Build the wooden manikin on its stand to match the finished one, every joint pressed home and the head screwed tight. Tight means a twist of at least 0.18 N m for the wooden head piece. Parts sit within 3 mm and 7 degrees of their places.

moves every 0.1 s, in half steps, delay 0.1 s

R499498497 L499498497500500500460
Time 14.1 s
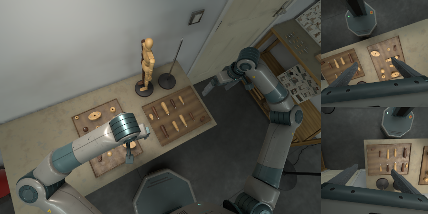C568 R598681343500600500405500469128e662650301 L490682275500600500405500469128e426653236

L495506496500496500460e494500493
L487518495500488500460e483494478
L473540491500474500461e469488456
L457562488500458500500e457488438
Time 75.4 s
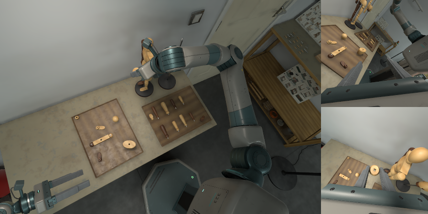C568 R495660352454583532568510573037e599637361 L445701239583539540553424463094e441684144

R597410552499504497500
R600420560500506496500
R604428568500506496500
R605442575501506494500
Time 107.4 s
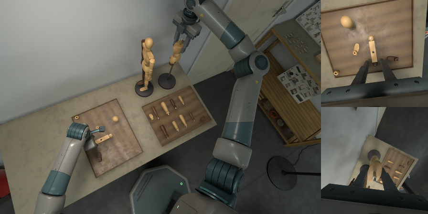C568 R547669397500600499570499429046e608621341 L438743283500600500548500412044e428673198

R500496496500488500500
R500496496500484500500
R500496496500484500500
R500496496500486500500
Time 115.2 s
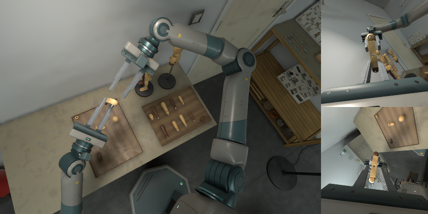C568 R478640313447555436583548473041e596622344 L470651311543479588583547471023e441712180

R500498496
R495502491
R491506485
R482514477501502498500e487492501
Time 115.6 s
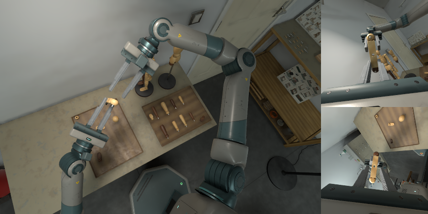C568 R477640312447555436583548473041e596622344 L470652311543479588583547471023e441712180

R476520470
R474522469
R476520470
R483516478500502500500
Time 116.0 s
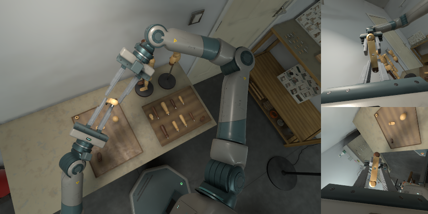C568 R474644308447556436584547472041e593621344 L470652311543479588583547471023e441712180

R489508485
R496504490
hold
hold
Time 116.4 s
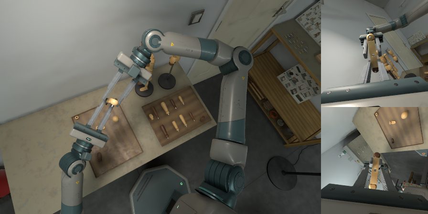C568 R472645306447556437583547471041e592622344 L470652311543479588583547471023e441712180

hold
R502498496502500501460
R502498496502500501460
R502498496500500500460
R501496498500500500500
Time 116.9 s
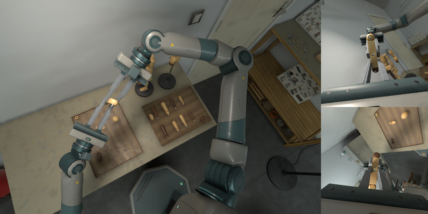C568 R472646306447556437583548472023e592622344 L470651311543479588583547471023e441712180

hold
R499496497
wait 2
L502498494500500500515
hold
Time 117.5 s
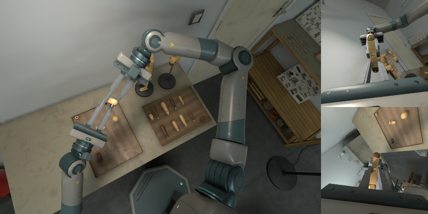C568 R472646306447556437584547472023e592622344 L470651311543479588583547471023e441712180

hold
hold
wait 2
Re496490498
Re498476495
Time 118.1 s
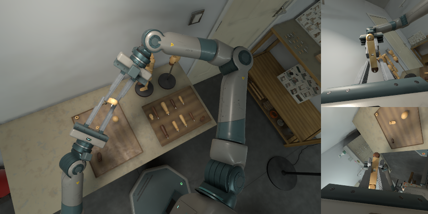C568 R471645306447556437583548472023e592622344 L470652311543479588583547471038e441712180

Re499464491
Re500458489
Re497454488
Re497452486
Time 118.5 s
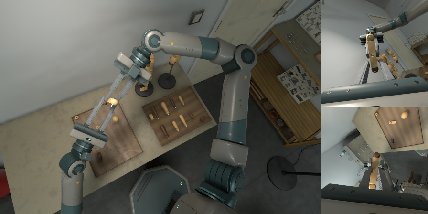C568 R471646306447556437583547472023e592617343 L470652311543479588583547471038e441712180

R502498496e495452485
Re496450483
Re494450482
Re491448481
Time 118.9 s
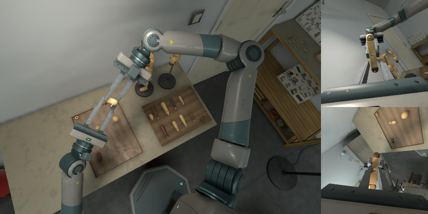C568 R471645306447556436583548472023e593609341 L470652311543479588583547471038e441712180

Re489448480
hold
hold
hold
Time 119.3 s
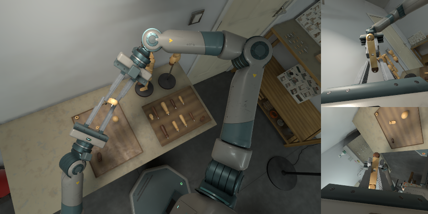C568 R472645306447556437583548472023e592601337 L470651311543479588583547471038e441712180

hold
R506492502 L497500486
R514486508e505510504 L488504471
R525470524506498502500e514524508 L473510445
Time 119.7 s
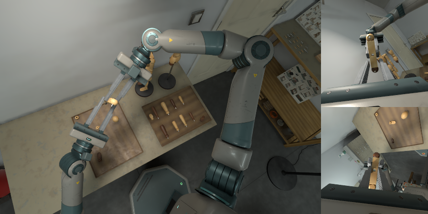C568 R472645306447556437583547472023e592600337 L470652311543479588583547471038e441712180

R534452536510492507500e521536511 L461516423497502501500
R542436550521484513500e516542513 L446524401490500502500
R544426560531474520500e507540514 L436526390485500505500
R546424565541466526500e498524510 L428528383476500505500
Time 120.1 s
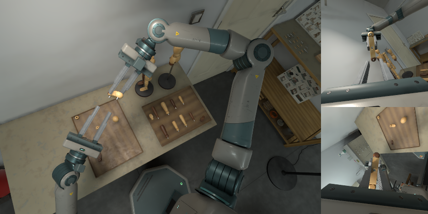C568 R476639312447557438583552478023e596605338 L464654300543481588583547470038e437714169

R549424569548460531500e492502503 L424528383472500505500
R550428571551454533500 L418526382469500506500
R554436573553452533500 L415528383467500506500
R556444574552450531500 L412528384467498506500
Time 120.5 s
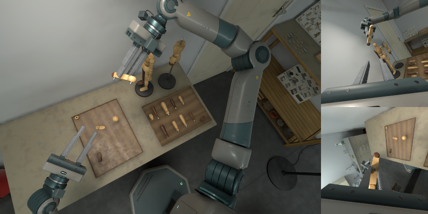C568 R484627324450564442574567510023e597607339 L452660280542496591582544464038e428709148

R557454574552448531500 L414530385465498505500
R561466576550446530500 L417528384467496506500
R567478578551446528500e490490498 L415528383466496507500
R571490583549444527500e492492499 L416530382466496507500
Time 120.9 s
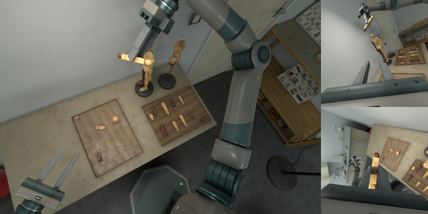C568 R493619338453571447551570549023e595606339 L438665261541515590582538457038e422699128

R575498584550444526500e494490498 L416530382466496507500
R578508588548442525500e494496499 L418528382467496506500
R582516589547440522500 L421524390470496505500
R587526591547440522500 L436520410474496504500
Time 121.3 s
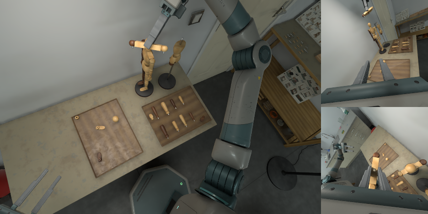C568 R505618352456577454520558579023e596605339 L423670242537533587582533452038e420689111

R592534591546440520500 L456514434481498503500
R597544594544438519500 L477508462
R598548596542438518500e498510504 L491502481495500502500
R598552596541440515500e498498499
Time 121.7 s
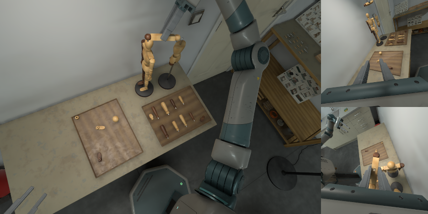C568 R520623369461583460483536592023e596608340 L415673229535544583582528450038e420683103

R598552592539440515500e497488497
R598552587538442512500e491484496
R593550583535446510500e481486498
R579552569529456508500
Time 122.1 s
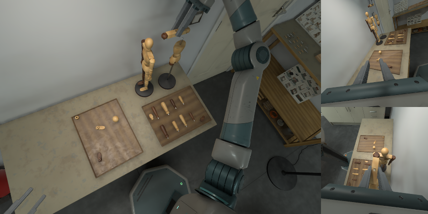C568 R536632385465587466449513585023e597608339 L414673228535545582582528450038e420682102

R561552552522466505500
R537548531514480502500
R519536512
hold
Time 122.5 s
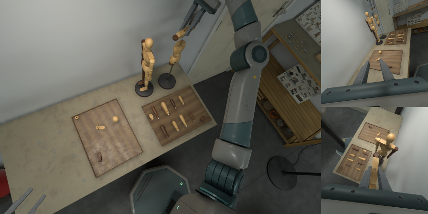C568 R547642396468590470432500573023e596609340 L414673228535545582582528450038e420682102

R502506496
hold
R500498496
hold
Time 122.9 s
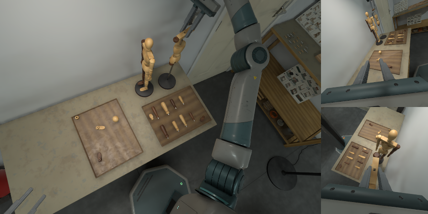C568 R548644396468590471431499572023e598610340 L414673228535545582582528450038e420682102

hold
R502498496500498500500
R500502496
R498508495498498499500
R498512495
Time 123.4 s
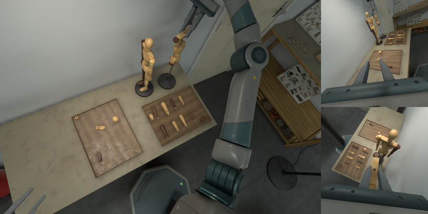C568 R548645397468590471431499572023e597610340 L414673228535545582582528450038e420682102

R500512496498498499500
R502512496
R502512496
R500512496
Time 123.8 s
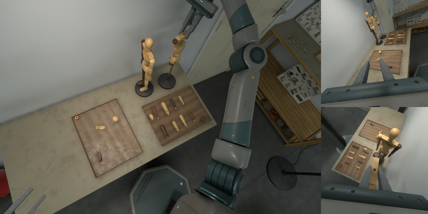C568 R547647397469590469430500571023e597611341 L414673228535545582582528450038e420682102

R500512496
R502512496
R502512496
R501512494
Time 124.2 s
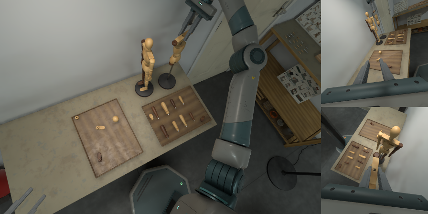C568 R547650397469590469430500571023e598613341 L414673228535545582582528450038e420682102

R501508494
hold
hold
R500500496
hold
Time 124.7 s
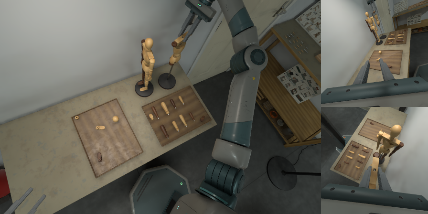C568 R547651396469590470430500571023e599614341 L414673228535545582582528450038e420682102

hold
R500500496499500497500
R500498496499500491500
R500498496498500488500
R500498496498500488500
R500500496499500491500
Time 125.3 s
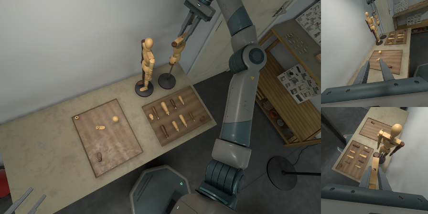C568 R547651396472591469430503571023e597613341 L414673228535545582582528450038e420682102

R504498495
hold
R509498495
R509498495
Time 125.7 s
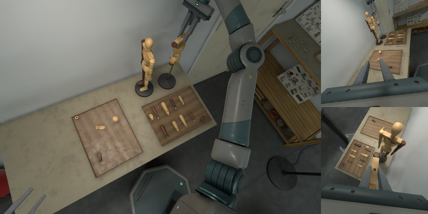C568 R547651396476592469430506571023e595612341 L414673228535545582582528450038e420682102

R510498496
R510498496501500503500
R509498495500500504500
R506498496501500509500
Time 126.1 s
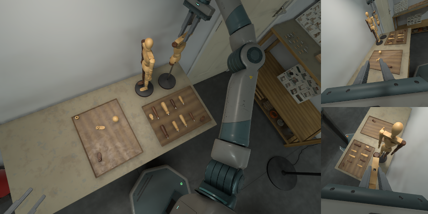C568 R548651396475592469430505571023e596612341 L414673228535545582582528450038e420682102

R502498494500500511500
R500500496501500509500
R498500495
hold
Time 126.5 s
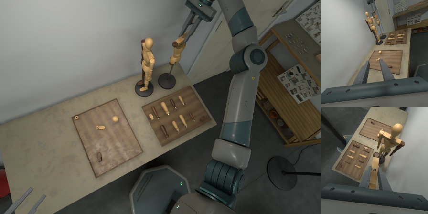C568 R548652396470590469430501571023e599614341 L414673228535545582582528450038e420682102

hold
hold
hold
R502502494
R503510493
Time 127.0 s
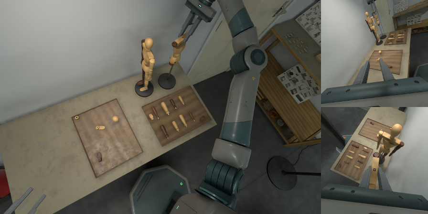C568 R548652396469590470430500571023e600614341 L414673228535545582582528450038e420682102

R502520494
R501528494
R501530494
R501528492
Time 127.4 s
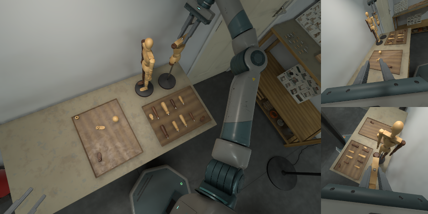C568 R547656396469590470430500572023e601616341 L414673228535545582582528450038e420682102

R503520493
R503512493
hold
hold
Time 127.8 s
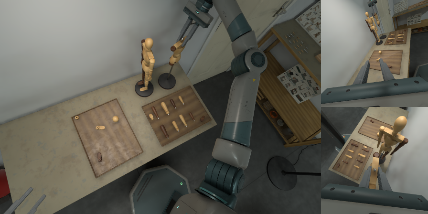C568 R547659396469590470430500571023e603619341 L414673228535545582582528450038e420682102

R502498494
hold
hold
R502496496500500500500
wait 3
R502496494500500500515
hold
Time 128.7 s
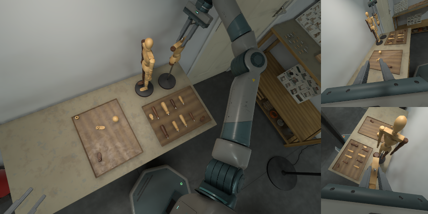C568 R547660396469590470430500572023e603619341 L414673228535545582582528450038e420682102

hold
hold
hold
hold
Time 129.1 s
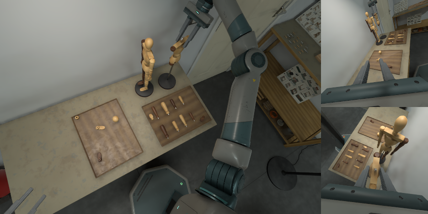C568 R548659396469590469430500572038e603619341 L414673228535545582582528450038e420682102

hold
hold
R505488498
R508478501
R512458507
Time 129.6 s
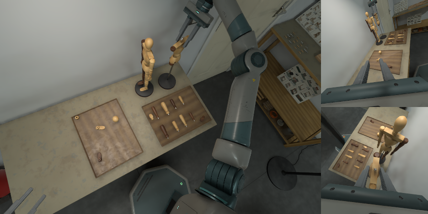C568 R548659396469590469430500572038e603619341 L414673228535545582582528450038e420682102

R514442508
R502432494501502498500
R486434472500504496500
R462450442501506494500
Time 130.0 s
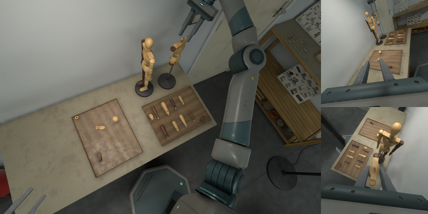C568 R549650397469590470431500572038e598614341 L414673228535545582582528450038e420682102

R439468420501508494500
R419484405501510494500e541506489
R409492398501510494500e525500493
R402496398499512493500e509494495
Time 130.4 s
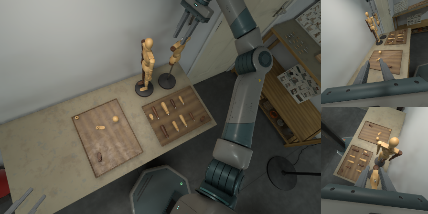C568 R539645385472592472434503575038e604613340 L415673228535545582582528450038e420682102

R400500399499512493500e494488498
R399504400499512493500e486484498
R399506405498512495500e473482502
R398510409501514494500e462474501
